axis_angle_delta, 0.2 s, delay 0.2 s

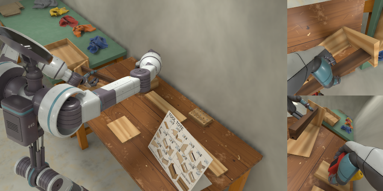R 915 -72 153, -2 -3 -100, 40 92 -4, 65, tips 21 15 153, 30 100 155, 6 100 155. L 737 232 168, 100 -6 1, -1 -3 100, 43, tips 21 -26 153, 29 -89 154, 5 -89 154. Base. Camera -608 -969 1500, 65 38 -66, 49 -87 -1

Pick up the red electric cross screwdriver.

right position: 0.0 0.0 -0.5; rotation: -0.25 -0.97 0.06 0.2; gripper: 6.3; thumb: 0.0 0.2 0.0; index: 0.0 -0.2 -0.1; middle: 0.0 -0.2 -0.1
left position: 0.0 0.0 0.0; rotation: 0.88 -0.48 0.00 0.4; gripper: 2.8; thumb: 0.3 -4.8 -1.8; index: 0.0 3.3 -1.1; middle: 0.1 1.9 -0.7
base: 0.0 0.0 0.0
